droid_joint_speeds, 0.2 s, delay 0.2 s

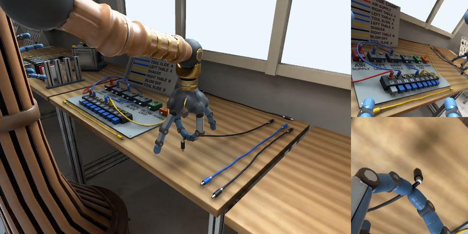R joints -58 -53 50 109 40 -72 -74, 309 -517 74, 1 0 -100, 13 99 0, 0, tips 0 -9 166, 121 0 175, 0 10 166, -121 0 174. L joints 13 -56 33 98 126 -90 34, 122 296 245, 84 -55 2, -19 -26 95, 195, tips 0 110 179, 110 0 179, 0 -109 179, -109 0 179. Torso joints 622. Camera -220 -1006 505, 63 64 -44, 72 -70 0

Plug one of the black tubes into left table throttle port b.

[0.00, 0.00, 0.00, 0.00, 0.00, 0.00, 0.00, 1.00, 0.000, 0.000, 0.000, 0.000, 0.000, 0.000, 0.000, 0.000, 0.000, 0.000, 0.000, 0.000, 0.00, 0.00, 0.00, 0.00, 0.00, 0.00, 0.00, 0.00, 0.000, 0.000, 0.000, 0.000, 0.000, 0.000, 0.000, 0.000, 0.000, 0.000, 0.000, 0.000, 0.000]
